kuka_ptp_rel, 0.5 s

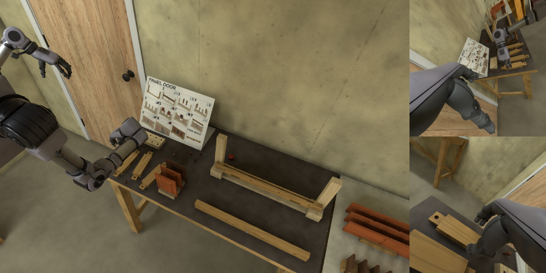R joints 7 1 77 -142 84 87, 407 -74 62, 0 0 -100, 3 100 0, 53, tips 15 13 124, 24 80 126, 5 81 125, -11 40 66, -27 38 59. L joints 22 41 107 -107 96 143, 440 260 374, 0 1 -100, -50 87 1, 96, tips 15 12 123, 26 -105 124, 5 -106 125, -16 -106 122, -40 -102 103. Torso joints 730. Base. Camera -193 -850 1141, 60 29 -74, 45 -89 2

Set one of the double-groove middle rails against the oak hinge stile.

R: PTP_REL {A1 0.93, A2 0.00, A3 -7.46, A4 0.95, A5 -5.06, A6 -3.74}
R: GRIP(45.8)
R: SET_thumb({thumb_x 0.4, thumb_y 8.4, thumb_z -1.3})
R: SET_index({index_x -0.4, index_y -4.8, index_z -0.5})
R: SET_middle({middle_x 0.0, middle_y -4.2, middle_z -0.5})
R: SET_ring({ring_x 0.0, ring_y 0.5, ring_z -1.1})
